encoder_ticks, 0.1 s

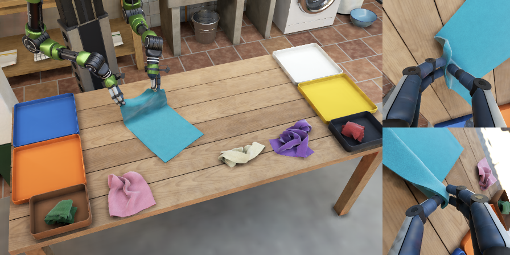R joints -27 -28 120 16 -72 52, 381 -88 150, 72 0 -70, 55 -61 57, 0, tips 0 -6 147, 12 8 148, -12 8 148. L joints -14 -18 118 22 -62 142, 401 105 151, 8 0 -100, 68 -73 5, 3, tips 0 11 146, 12 -9 147, -12 -11 147. Torso joints 776. Base. Camera 1617 -609 1393, -53 41 -74, 62 79 0
1744,1728,3418,2228,1232,2644,0,0,-6,147,12,8,148,-12,8,148,1888,1841,3389,2301,1340,3669,3,0,11,146,12,-9,147,-12,-11,147,776,0,0,2048

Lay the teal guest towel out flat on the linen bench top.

1707,1705,3369,2226,1263,2650,0,0,6,142,12,-1,144,-12,-1,144,1869,1795,3349,2302,1414,3672,0,0,1,142,12,-1,145,-12,-3,144,776,0,0,2048
